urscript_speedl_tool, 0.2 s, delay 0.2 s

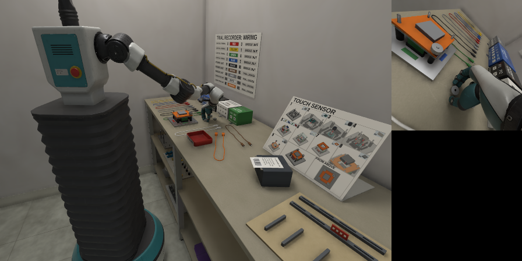R 67 516 1337, 0 100 0, -44 0 90, 31, tips 15 23 125, 24 70 125, 6 70 126, -10 41 64, -22 40 58. Base. Camera 534, 0 41 91, 100 1 0

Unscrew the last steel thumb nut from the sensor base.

speedl(in_tool([0.001, 0.002, -0.091, -0.02, 0.00, 0.13]), a=5)
rq_move(173)
set_thumb([0.000, 0.000, 0.000])
set_index([0.000, 0.000, 0.000])
set_middle([0.000, 0.000, 0.000])
set_ring([0.000, 0.000, 0.000])
set_little([0.000, 0.000, 0.000])
set_base([0.000, 0.000, 0.00])
